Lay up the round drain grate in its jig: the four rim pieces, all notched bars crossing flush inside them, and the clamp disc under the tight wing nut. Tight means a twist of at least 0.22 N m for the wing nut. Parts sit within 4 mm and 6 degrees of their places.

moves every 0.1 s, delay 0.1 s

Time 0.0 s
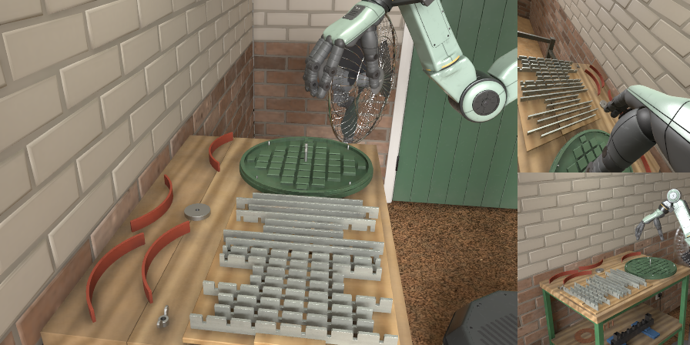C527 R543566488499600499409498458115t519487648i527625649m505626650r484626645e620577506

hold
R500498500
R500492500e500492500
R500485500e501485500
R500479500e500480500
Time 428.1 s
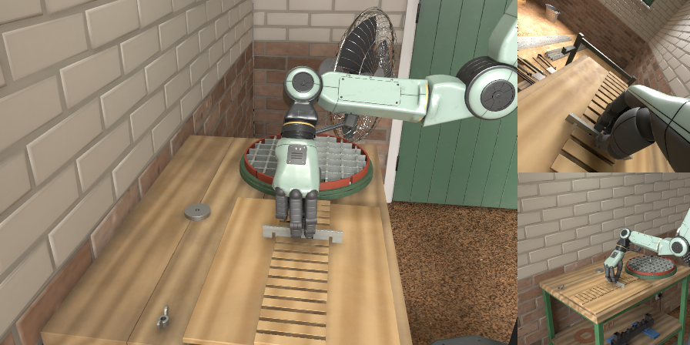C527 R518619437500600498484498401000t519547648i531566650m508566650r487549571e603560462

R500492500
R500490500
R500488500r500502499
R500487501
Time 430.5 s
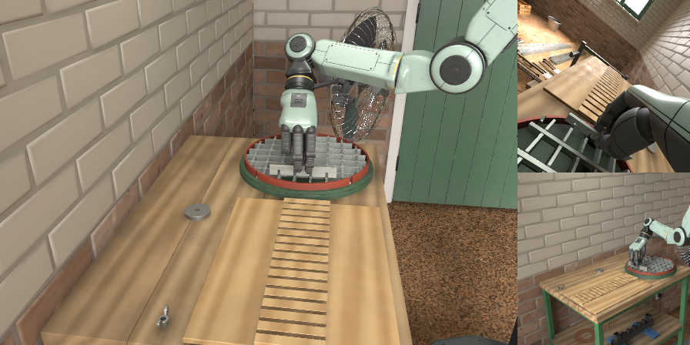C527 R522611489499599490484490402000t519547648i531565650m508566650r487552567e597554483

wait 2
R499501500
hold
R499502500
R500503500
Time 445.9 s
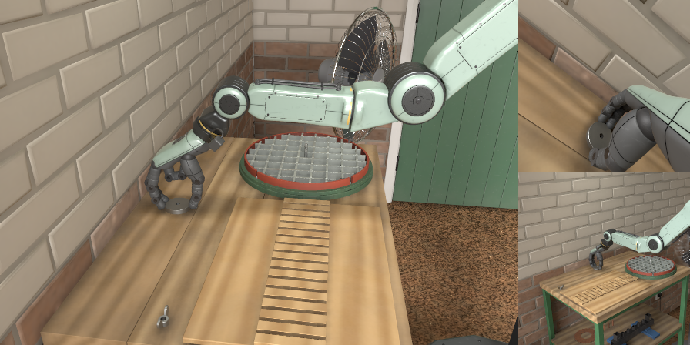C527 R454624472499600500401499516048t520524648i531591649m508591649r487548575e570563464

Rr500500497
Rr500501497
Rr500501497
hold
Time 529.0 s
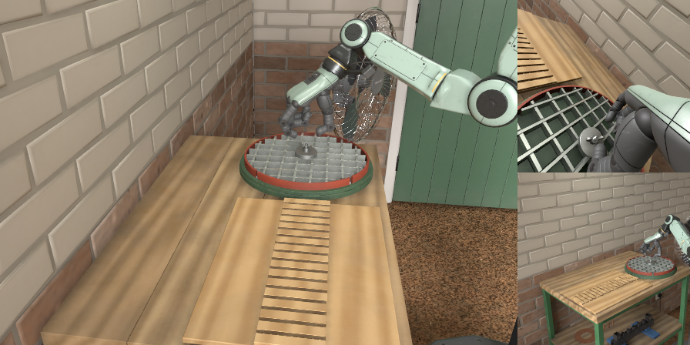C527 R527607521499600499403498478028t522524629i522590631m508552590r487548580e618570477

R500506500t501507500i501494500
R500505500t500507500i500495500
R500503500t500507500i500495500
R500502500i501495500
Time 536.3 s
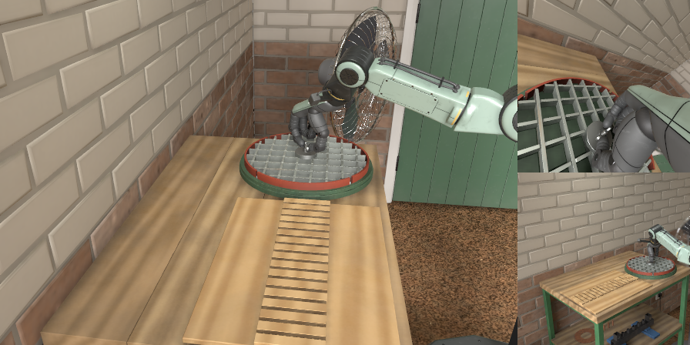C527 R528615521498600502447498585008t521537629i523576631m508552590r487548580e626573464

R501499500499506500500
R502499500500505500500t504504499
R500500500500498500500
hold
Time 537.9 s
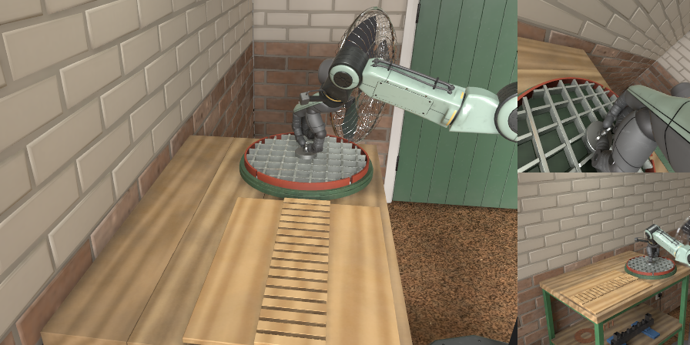C527 R528615520498600501462498593008t521537629i524576631m508552590r487548580e624573464

R500499499500504500500
R500499499500504500500i500496498
R500499500500503500500t506505498
R500500500500503500500t503502499i500497499m500500499r500500499
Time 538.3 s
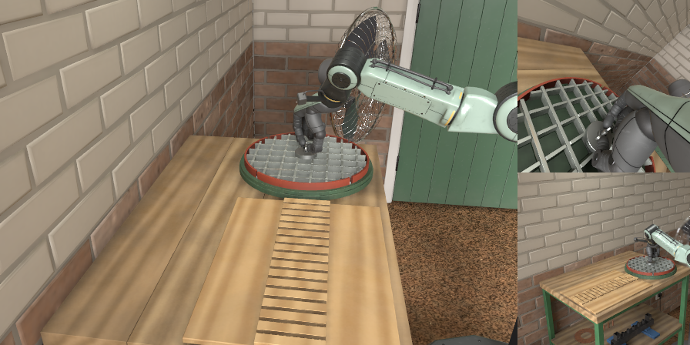C527 R528616520498600501466498594008t521537629i523576631m508552590r487548580e623573465

R500500500500500500500t502504498i501496498m500500497r500500497
Rt502505498i501495498m500499496r500500496
Rm500500496r500500496
Rm500500496r500500496
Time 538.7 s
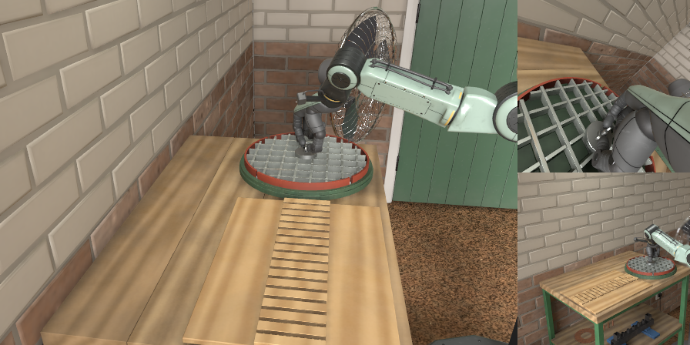C527 R528616520498600501466498594008t521537628i524575630m508552587r487549577e623572465

Rm500500496r500500497
Rm500500496r500500497
R500500499500502500500m500500496r500501497
R500500499500503500500t501504499m500500496r500501497
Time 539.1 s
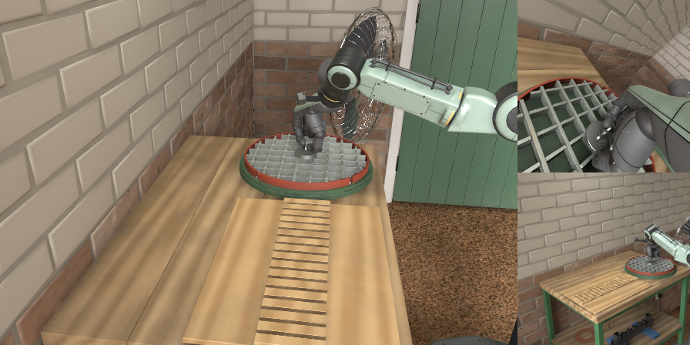C527 R528616520498600501466498594007t521537628i524575630m508552582r487549573e623572465

R500500500500504500500i500496499m500500497r500501497
R500499500500505500500m500501498r500501498
R501500500500506500500t502503499i500497499r500502499
R501500500500507500500i500498499m500501500r500501500
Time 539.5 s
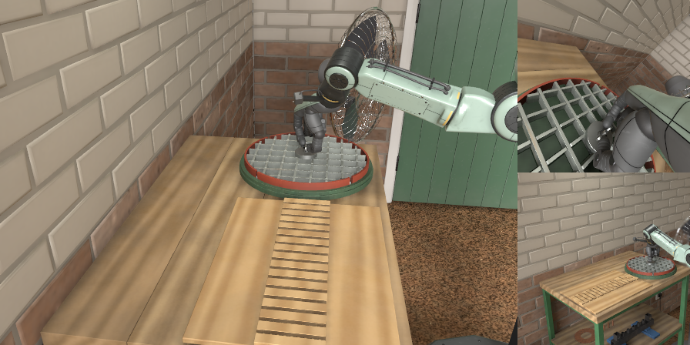C527 R528615520498600501471498596007t519537629i524575631m508552578r487550569e622572465

R501500500500507500500t503502499m500500502r500500502
R501500500500507500500i500499499m500500504r500499503
R502500500500507499500m500499505r500499504
R502499500500505499500m500500504r500499504
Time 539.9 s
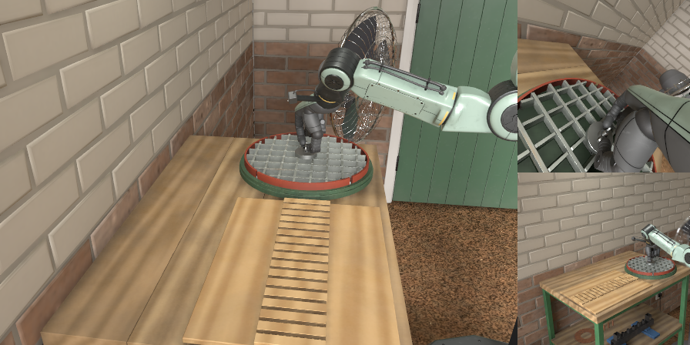C527 R528616520498600502479498598008t518537629i524575631m508553579r487551570e620572465

R502500500500503500500t505503499i500497499r500499502
Rt505504499m500500499r500500499
R502500500500502500500m500500498
Rm500500497r500501498
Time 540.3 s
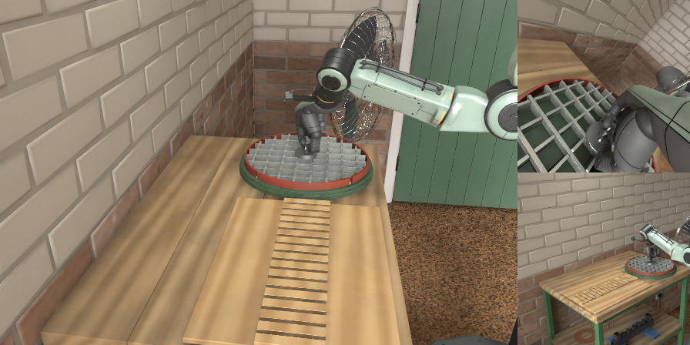C527 R528616520498600502484498599008t518537628i524575630m508553583r487549574e619572465

Rr500501498
R502500500500502500500
R501500500500500500500
hold
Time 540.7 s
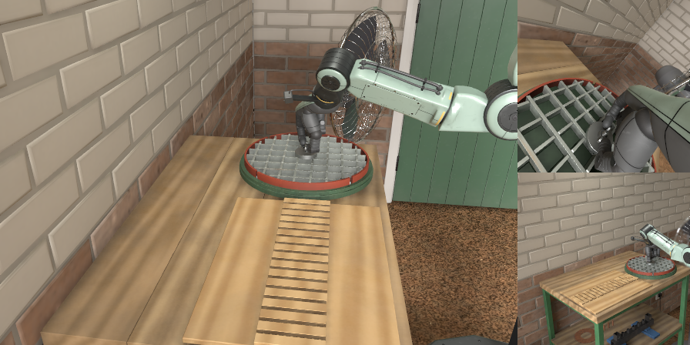C527 R528616520498600502485498599008t517537628i524575631m508553580r487551571e618572465

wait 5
Rr500499501
Rm500500501
Rt505503499
hold
R501500500500499500500i500498499m500500502r500500501
R501500500500497500500t504501500i499500500m500500505r500499505
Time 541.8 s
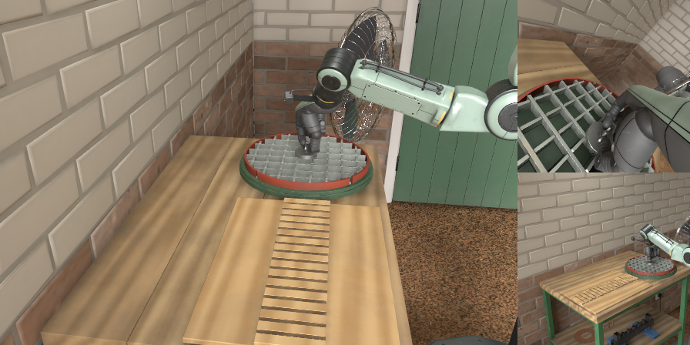C527 R528616520498600502484498599008t518537629i524575631m508553581r487550572e619572465

R501500500500495500500t504500500i499501500m500500507r500499507
R501500500500493500500t504499500i499502500m500500506r500499506
R501500500500490500500t504499500i499503500
R500499500500487500500t504499500
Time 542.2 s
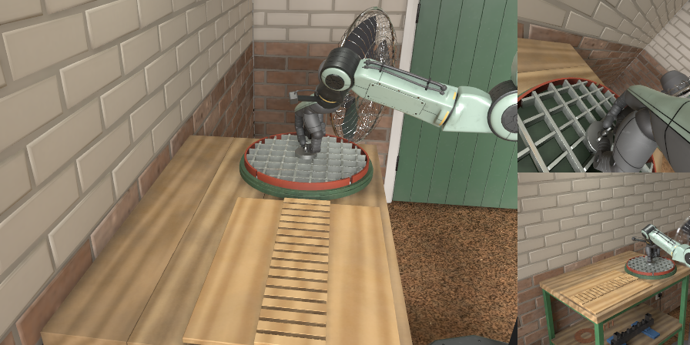C527 R528616520498600501476498597008t519537628i524575630m508553588r487548579e621572465

R500499500500485500500t503498500i499503500m500500501
R500499500500485500500t503497500
R500500500501486500500t500497500i500501500
R500500501501486500500i500501500
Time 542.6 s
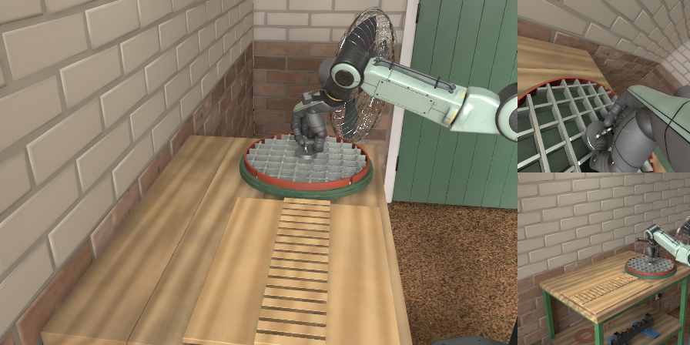C527 R528615520499600501455499589013t524534628i523579630m508553590r487548580e625573464

R500499500500490500500t498499500i500501500
R500497500499495500500
R500494499500497500500t499496500i499504500
R500491499500497500500t500499500i500501500
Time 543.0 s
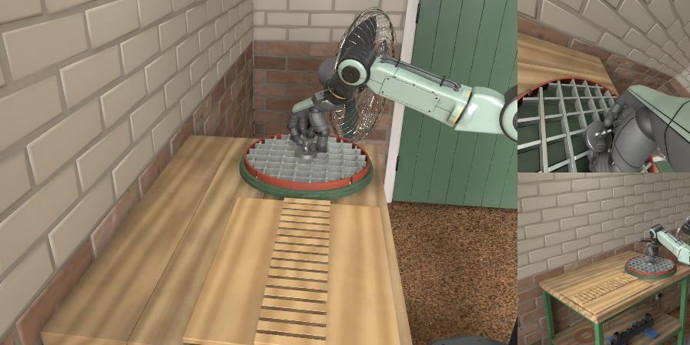C527 R528615520499600501442499581015t522532628i523580630m508553590r487548580e627573464

R499488499500495500500t500497500i500504500
R499485500500494500500t500499500i500501500
R499483501500494500500t500495500i499504500
R499482502500494500500t500499500i500501500
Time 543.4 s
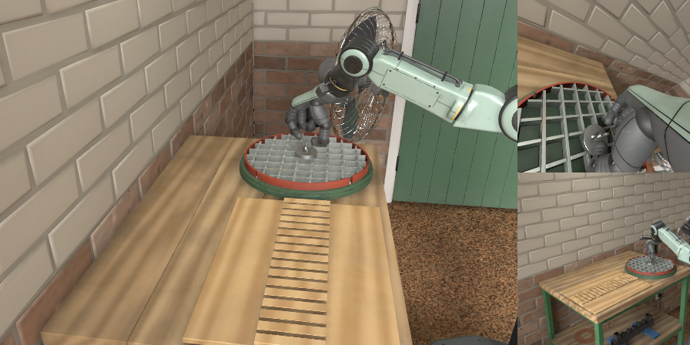C527 R528610520499600501436498577020t522529628i523584630m508553590r487548580e626573465

R498481501500493500500t500496500i500504500
R499482500499493500500t500499500i500501500
R499481499499493500500t500496501i499504500
R499480499500493500500t500498502i500501500
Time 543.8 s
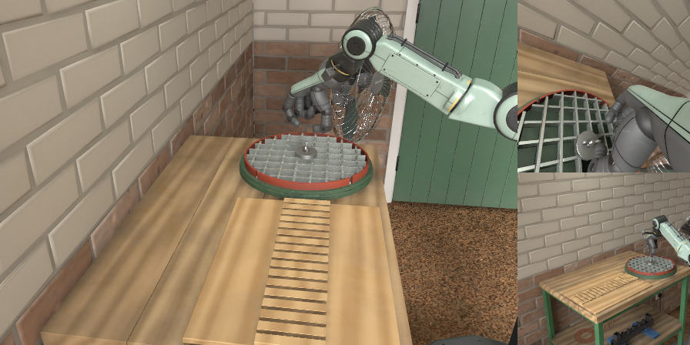C527 R527602520498600501429498570026t522525628i523587631m508553590r487548580e625573466

R499478500500492500500t499496503i499504503
R500478500500492500500t499498503i500501501
R500478499500493500500t498497504i499503504
R499477499500492500500i499502501
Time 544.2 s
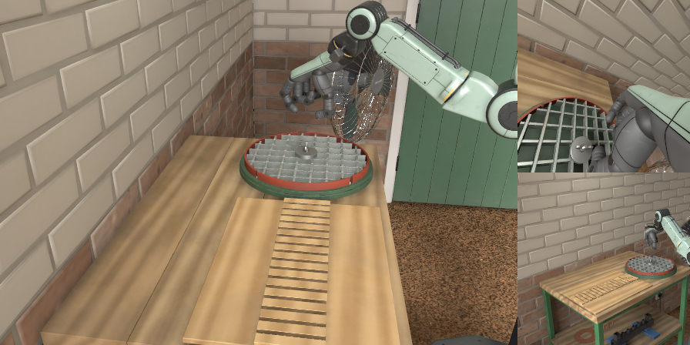C527 R527592520498600501421498561031t521521632i522591632m508553590r487548580e622572468

R498477499500492500500t498497505i498504506
R497478500499492499500t498497506
R497479500499492499500t498497505i499503506
R498480499500493500500t500498504
